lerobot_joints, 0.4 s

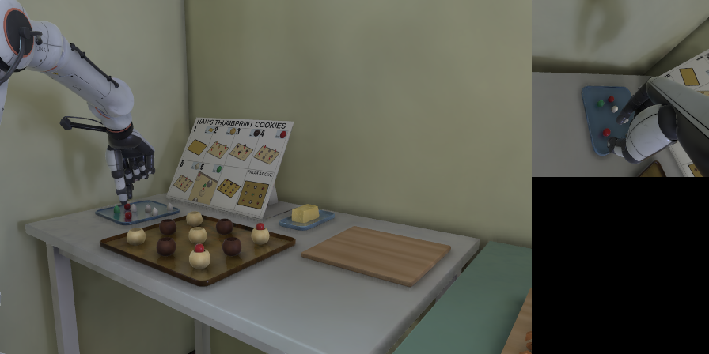R joints -32 19 89 -6 40 -20, 629 391 77, 1 -1 -100, 79 61 0, 16, tips 21 40 177, 21 93 179, 9 61 105, -14 57 93, -30 56 85. Torso joints 320. Base. Camera -85 -568 343, 81 56 -19, 57 -82 -1
{"j1.pos": -31.9, "j2.pos": 19.5, "j3.pos": 88.8, "j4.pos": -5.6, "j5.pos": 40.4, "j6.pos": -19.7, "grip.pos": 11, "thumb_x.pos": 21.3, "thumb_y.pos": 40.3, "thumb_z.pos": 176.6, "index_x.pos": 21.3, "index_y.pos": 93.1, "index_z.pos": 178.5, "middle_x.pos": 9.3, "middle_y.pos": 61.4, "middle_z.pos": 105.0, "ring_x.pos": -13.9, "ring_y.pos": 57.1, "ring_z.pos": 93.5, "little_x.pos": -30.4, "little_y.pos": 55.5, "little_z.pos": 84.8, "t1.pos": 319.9, "forward.pos": 0.0, "left.pos": 0.0, "turn_left.pos": 0.0}

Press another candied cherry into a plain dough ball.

{"j1.pos": -31.4, "j2.pos": 20.2, "j3.pos": 91.0, "j4.pos": -2.3, "j5.pos": 37.3, "j6.pos": -21.1, "grip.pos": 11, "thumb_x.pos": 21.5, "thumb_y.pos": 40.6, "thumb_z.pos": 177.0, "index_x.pos": 21.0, "index_y.pos": 92.9, "index_z.pos": 178.4, "middle_x.pos": 9.1, "middle_y.pos": 61.4, "middle_z.pos": 105.2, "ring_x.pos": -14.1, "ring_y.pos": 56.6, "ring_z.pos": 93.4, "little_x.pos": -30.0, "little_y.pos": 55.6, "little_z.pos": 84.8, "t1.pos": 319.9, "forward.pos": 0.2, "left.pos": 0.2, "turn_left.pos": 0.0}
